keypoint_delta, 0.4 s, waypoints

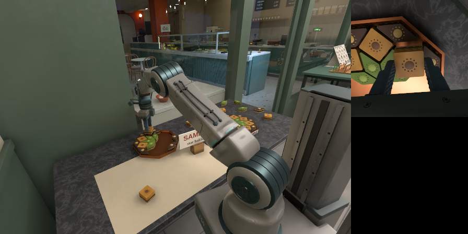R -184 479 860, 0 100 0, 18 0 98, 44. Base. Camera 1415, -3 44 90, 100 6 0

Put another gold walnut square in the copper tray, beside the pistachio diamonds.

R500507499502500505500500496 B500500500
